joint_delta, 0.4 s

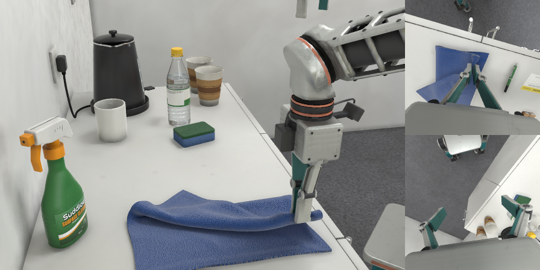R joints 132 7 -99 80 -90 113 -146, 495 9 294, 0 0 -100, 0 100 0, 144. L joints 46 122 -55 134 124 -80 88, 279 547 61, 0 0 -100, -74 67 0, 5. Torso joints 244. Camera 71 1131 485, 52 -74 -42, -82 -57 -1

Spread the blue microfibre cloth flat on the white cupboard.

R500500500500500500500501 L506496438506434551481518
